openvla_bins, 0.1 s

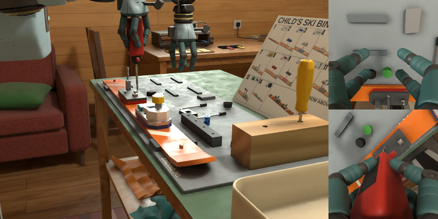R -86 -199 1058, 0 94 35, -40 32 -86, 15, tips 21 -15 128, 19 16 128, -19 17 129, -19 -19 130. L 60 -144 1152, 0 95 30, 34 28 -90, 39, tips 19 28 131, 19 -28 131, -19 -28 131, -19 28 131. Base. Camera 1140, 0 -95 -30

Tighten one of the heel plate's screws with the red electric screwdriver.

128 129 129 128 128 128 1 128 128 128 128 128 128 128 128 128 128 128 128 128 128 128 128 128 128 92 128 128 128 128 128 128 128 128 128 128 128 128 128 128 128
